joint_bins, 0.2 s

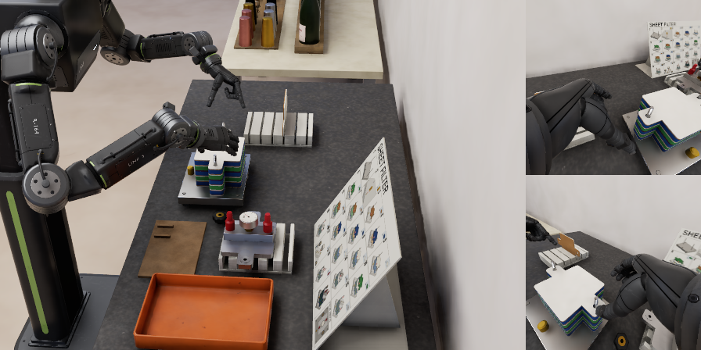R joints 12 45 -27 121 56 -51 31, 449 -109 989, -6 55 -84, 94 30 13, 58, tips 13 4 104, 18 75 105, 4 75 105, -10 75 102, -24 77 91. L joints -5 37 -8 123 51 -56 37, 441 158 964, -1 -64 -77, -100 1 0, 59, tips 12 10 103, 13 -87 105, 5 -36 63, -8 -34 56, -18 -32 50. Torso joints 820. Base. Camera 698 -1558 1882, -8 83 -56, 100 8 -1

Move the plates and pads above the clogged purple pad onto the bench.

98 114 163 129 123 118 134 184 128 128 128 128 128 128 128 128 128 128 128 128 128 128 128 128 128 128 128 128 128 128 188 128 128 128 128 128 128 128 128 128 128 128 128 128 128 128 128 128 128 128
